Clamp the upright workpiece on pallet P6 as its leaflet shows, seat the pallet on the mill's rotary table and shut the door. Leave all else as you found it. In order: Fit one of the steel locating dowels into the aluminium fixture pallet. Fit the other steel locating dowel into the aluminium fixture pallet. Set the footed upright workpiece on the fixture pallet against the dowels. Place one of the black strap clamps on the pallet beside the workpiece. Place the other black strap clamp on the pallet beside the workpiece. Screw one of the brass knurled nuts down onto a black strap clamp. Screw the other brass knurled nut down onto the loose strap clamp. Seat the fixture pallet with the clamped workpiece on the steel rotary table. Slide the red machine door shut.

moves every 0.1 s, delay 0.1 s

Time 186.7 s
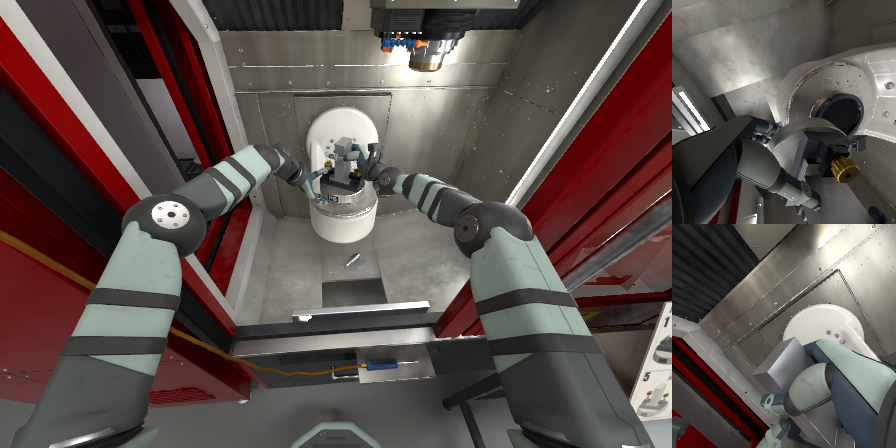C544 R499577408404503527527499596039t511514605i516574607m502558604r489565602e555558304 L491601400577522560517403514081t513510603i518409604m504410605r489410602e442554302 E500543

Rr500495499 B505500500
B506501500
Rr500497499 B507501500
Rr500503500 B508501500
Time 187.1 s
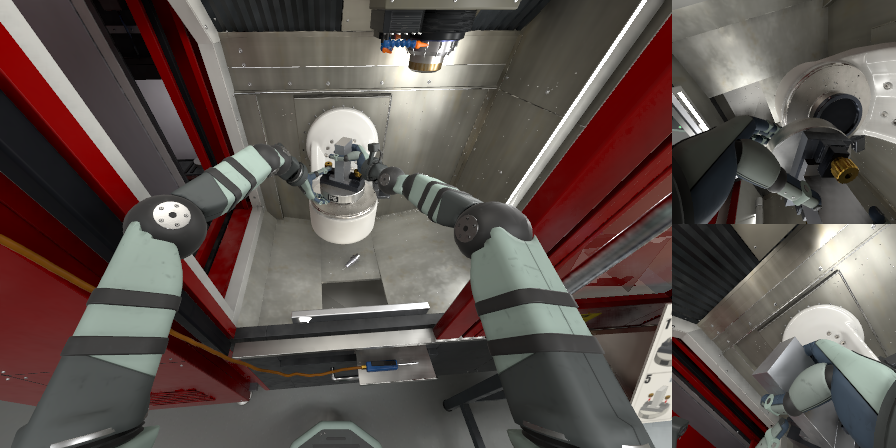C544 R499577408404503528527499596039t511514605i516574607m502558604r489565602e554558305 L491601400577522560517403514081t513510603i517409604m503410606r489410602e442554303 E500543

Lm501502500 B509500500
Rr500501500 Li500516504 B510501500
R498487493r500494499 B510501500
B511501500
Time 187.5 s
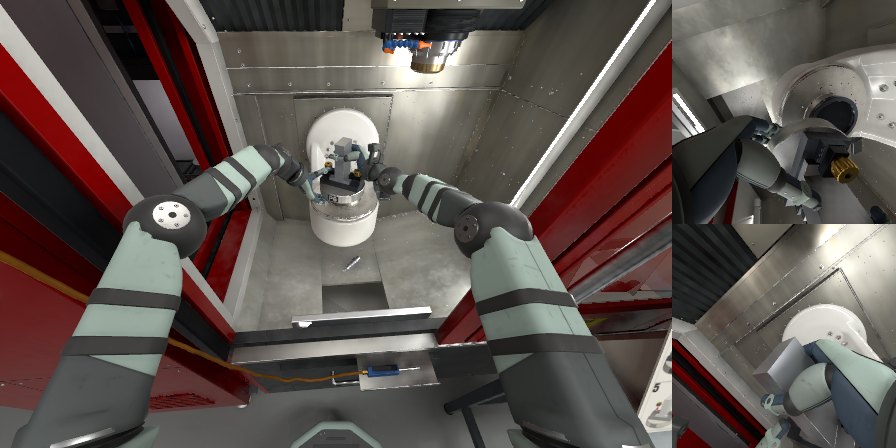C544 R499578408404503527527499596039t511514605i516574607m502558604r489567602e555558304 L491601400577522560517403514081t513510603i518409604m503410605r489410602e442554303 E500543

Rr500498500 Lr501504501 B511501500
Rr500504501 B511501500
B510501500
Rr501500500 B510500500
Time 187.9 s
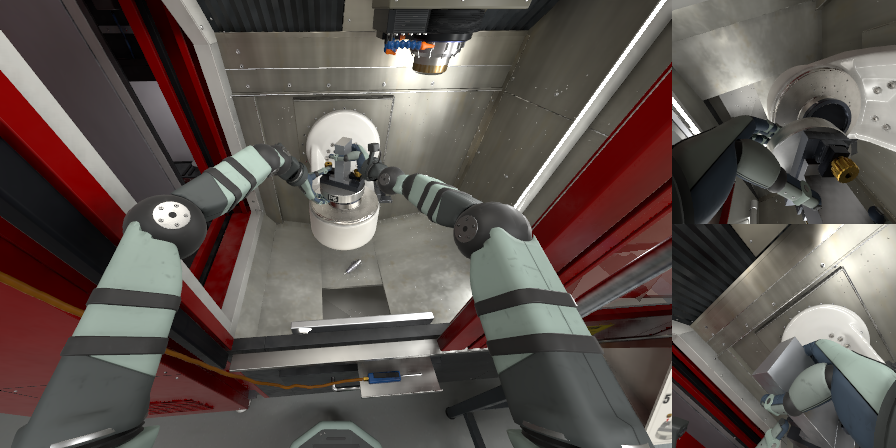C544 R499578408404503527527499596039t511514605i516574607m502558604r489566602e555558304 L491601400577522560517403514081t513510603i518409604m504410605r490410602e442554302 E500543

Rr501494499 Lm500503500 B510501500
R498487492 Lr500504501 B509501500
Ri501481500r500499500 B508501500
Rr499504501 B507500500
